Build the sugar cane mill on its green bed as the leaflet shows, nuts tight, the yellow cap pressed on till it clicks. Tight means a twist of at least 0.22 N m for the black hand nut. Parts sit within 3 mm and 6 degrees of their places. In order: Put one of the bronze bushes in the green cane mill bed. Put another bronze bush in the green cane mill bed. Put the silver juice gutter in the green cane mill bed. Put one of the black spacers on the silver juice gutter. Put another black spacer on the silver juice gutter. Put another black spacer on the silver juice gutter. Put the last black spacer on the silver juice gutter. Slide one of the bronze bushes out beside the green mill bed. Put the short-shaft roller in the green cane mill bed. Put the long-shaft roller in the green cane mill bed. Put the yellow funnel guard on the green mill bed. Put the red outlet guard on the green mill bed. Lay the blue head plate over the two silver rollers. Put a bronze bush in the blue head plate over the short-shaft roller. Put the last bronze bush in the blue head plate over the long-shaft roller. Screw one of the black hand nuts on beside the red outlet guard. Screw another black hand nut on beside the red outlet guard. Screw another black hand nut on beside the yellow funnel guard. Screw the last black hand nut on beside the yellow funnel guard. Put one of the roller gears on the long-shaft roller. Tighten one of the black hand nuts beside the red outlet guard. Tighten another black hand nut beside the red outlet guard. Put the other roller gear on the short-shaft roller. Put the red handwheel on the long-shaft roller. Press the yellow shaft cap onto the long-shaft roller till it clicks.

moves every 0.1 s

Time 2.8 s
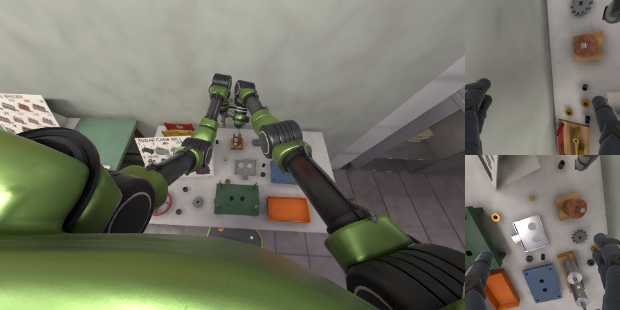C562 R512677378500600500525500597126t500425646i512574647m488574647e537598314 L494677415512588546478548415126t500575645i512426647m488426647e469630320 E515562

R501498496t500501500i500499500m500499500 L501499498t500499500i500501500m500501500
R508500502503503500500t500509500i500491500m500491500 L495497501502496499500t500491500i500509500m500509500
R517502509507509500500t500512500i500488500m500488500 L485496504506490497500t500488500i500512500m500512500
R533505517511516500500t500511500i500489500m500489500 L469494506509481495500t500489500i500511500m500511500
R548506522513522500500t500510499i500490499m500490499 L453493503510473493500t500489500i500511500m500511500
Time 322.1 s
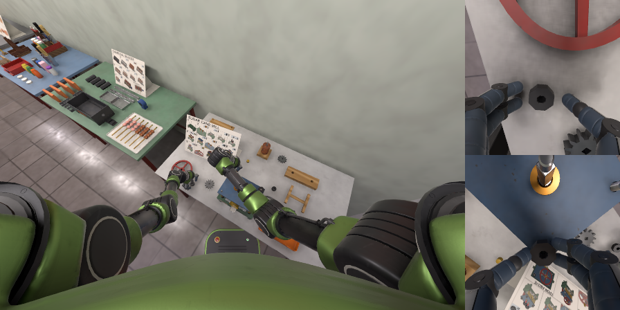C560 R503717344502600497408500462023t500479645i512520646m488520646e538650271 L432768346500600500566500575051t500534645i512467647m488467646e438650276 E500560

hold
hold
R501499499t500506498i500496499m500495498 Lt500496500i500505500m500505500
Rt500499500i500499500m500499500
Rt500499500i500502500m500501500 Lt500496500i500505500
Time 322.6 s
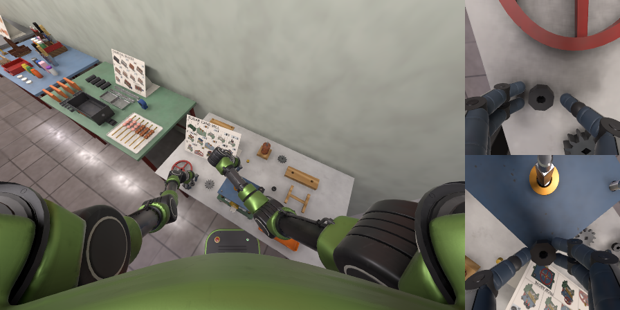C560 R503717344501600497407500462025t500478645i512520646m488520646e538650271 L432768346500600500566500575044t500531645i512470647m488470646e438650276 E500560

R499499498t500497500i500503500m500503500 Lt500496500i500505500m500505500
R492499495502500501500t500497500i500504500m500504500 Lt500496500i500505500m500505500
R483499491503500502500t500492500i500508500m500509500 Lt500496500i500505500
R476499488504500502500t500483499i500516500m500516500 Lt500496500i500505500m500504500
R473499486t500475498i500523500m500522500 Lt500496500i500505500m500504500
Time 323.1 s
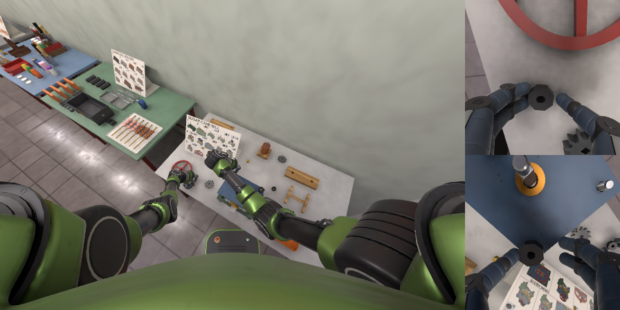C560 R499717342500600500407500463049t500463646i512529646m488529646e537650270 L431768346500600499566501575033t500526645i512476647m488476646e438650276 E500560

R477499481t500471496i500527500m500526500 Lt500496500i500505499m500504500
R483499476t500470496i500526500m500526500 Lt500496500i500506499m500504500
R487499474t500478496 Lt500499500i500505500m500504500
R487500477t500486498 Lt500499500i500501500m500501500
R485500485t500504503 L501499499t500493498i500504499m500504499
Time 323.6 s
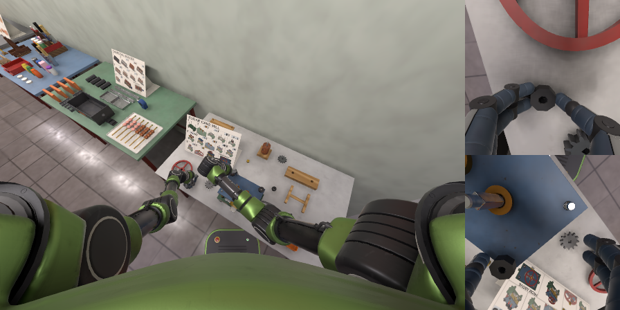C560 R491717334500600501407500462122t500422641i512561647m488561647e537651267 L432768346500600500566500575027t500524645i512481647m488479647e438650276 E500560

R482500494t500512504 L501498499t500488496i500507497m500507497
R481499505t500514504m500501500 L501488500t500487496i500508497m500509497
R480499514t500513503 L500477500t500487496i500510497m500510497
R483498523t500512503 L500470499t500488496
R488498531t500510503 L500471499i500510497
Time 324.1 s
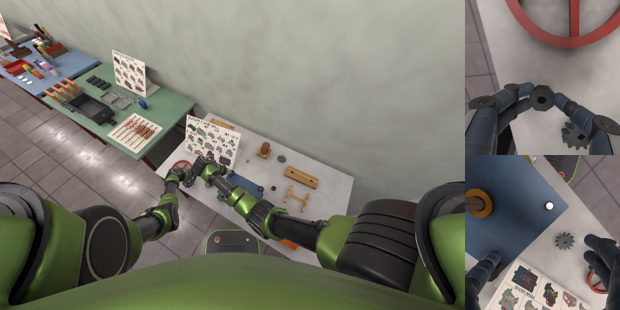C560 R484716336501600500406501466103t500441646i512562647m488562647e530648273 L431761348500600500566500575024t500521645i512481647m488480646e440652272 E500560

R496499536501495502500t500506502 L500481501
R509502528 L500490502
R518501516t500496499 L501496501
R523499503t500495499
R523498490t500495499
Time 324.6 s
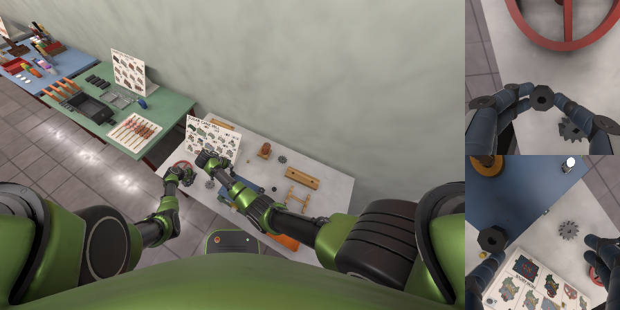C560 R488717343500600500407500463103t500442647i512562647m488562647e531646273 L432758345500600499566501575024t500521645i512481647m488480646e442653263 E500560

R520498482t500495499
R515499475t500495499
R508499472
R499500473t500503501
R491500478t500506501
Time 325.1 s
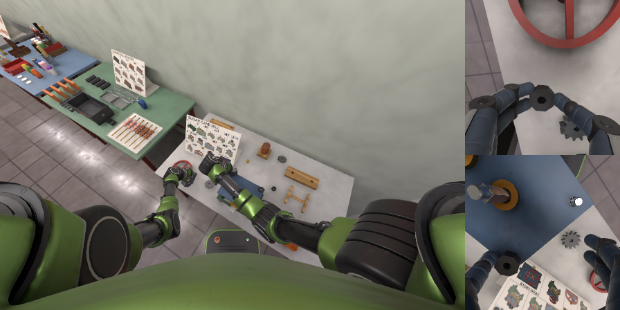C560 R492717335500600500408500462113t500432644i512562647m488562647e536650268 L431758346500600500566500575024t500521645i512481647m488480646e442653265 E500560

R484500486t500507501
R479500495t500507501
R478499505t500505501
R480499514t500505501
R484498523
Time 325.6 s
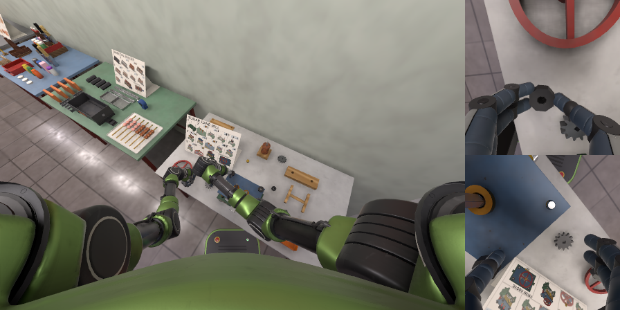C560 R485717335500600500407500464101t500443646i512562647m488562647e532649270 L431758347500600500566500575024t500521645i512481647m488480646e442653266 E500560

R491499528t500499500
R502500526t500495499
R511500521t500494499
R518499512t500494499
R522499503t500494499
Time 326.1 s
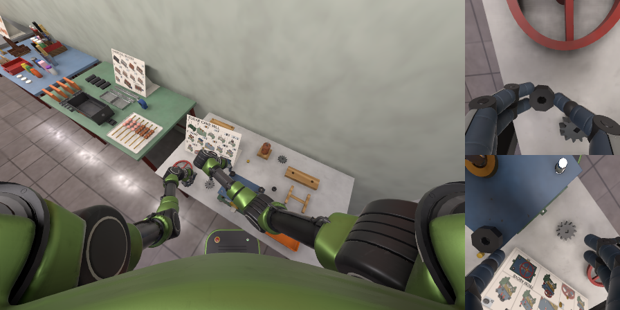C560 R487717343500600500408500462104t500441646i512562647m488562647e530646275 L432758346500600499566500575024t500521645i512481647m488480646e442653264 E500560

R523499492t500494499
R521500484t500495499
R516501476
R509500472
R499500473t500503501
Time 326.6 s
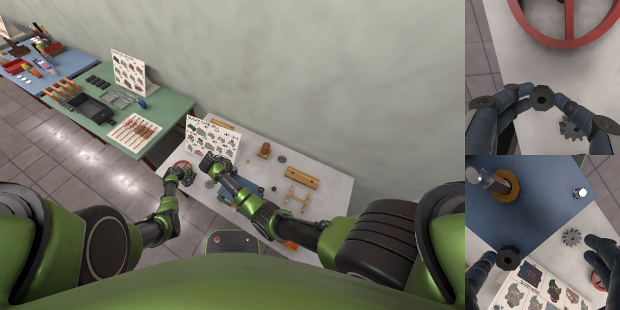C560 R493717337500600500408500462113t500431644i512562647m488562647e535650269 L431758346500600500566501575024t500521645i512481647m488480646e442653264 E500560

R491500476t500505501
R484500485t500506502
R479499494t500507502
R479499505t500506502
R480499514
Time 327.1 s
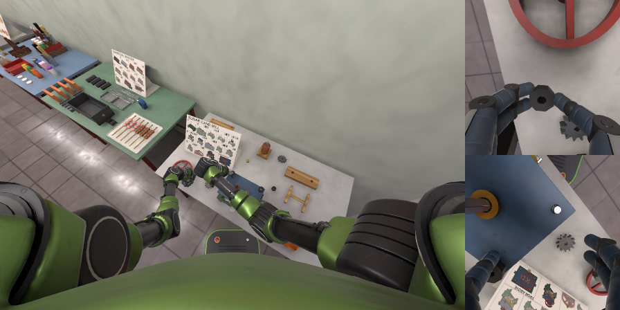C560 R488717333501600500407501463110t500434645i512562647m488562647e534650268 L431758347500600500566500575024t500521645i512481647m488480646e442653266 E500560

R484499523t500506501
R487499532
R497500534
R508501526t500495499
R518500514t500493499
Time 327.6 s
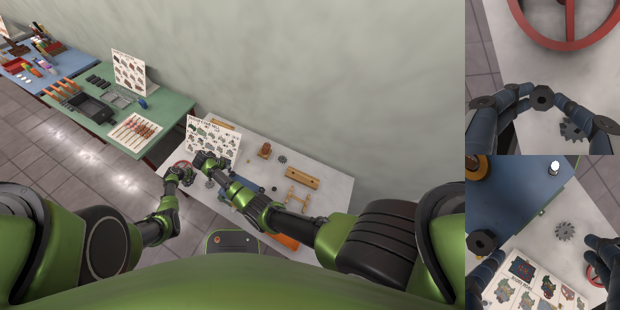C560 R486717342500600500407500463103t500441646i512562647m488562647e529645274 L432758346500600499566501575024t500521645i512481647m488480646e443653264 E500560

R522498502t500495499
R523498490
R521498485
R519500485
R515500489
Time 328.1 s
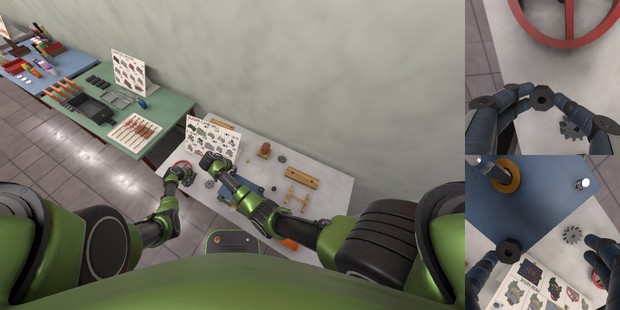C560 R493717340500600500408500461110t500434645i512562647m488562647e534649271 L431758346500600500566500575024t500521645i512481647m488480646e442653264 E500560

R510500495
Rt500503501
Rt500501500
Lt500489497i500511496m500511497
hold
